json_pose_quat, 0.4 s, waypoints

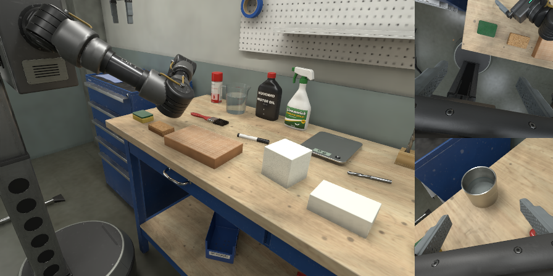R 581 -118 1010, 41 67 -62, 85 -53 -1, 110. L 382 -64 1340, 0 0 -100, 0 -100 0, 110. Camera -154 -1093 1343, 64 64 -43, 71 -70 1
{"right": {"position": [0.581, -0.118, 1.010], "rotation": [0.214, -0.788, -0.434, -0.381], "gripper": 0.110}, "left": {"position": [0.382, -0.064, 1.340], "rotation": [0.000, -1.000, 0.000, 0.000], "gripper": 0.110}}

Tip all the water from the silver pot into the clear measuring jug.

{"right": {"position": [0.594, -0.082, 0.991], "rotation": [0.213, -0.785, -0.436, -0.384]}, "left": {"position": [0.382, -0.064, 1.341]}}
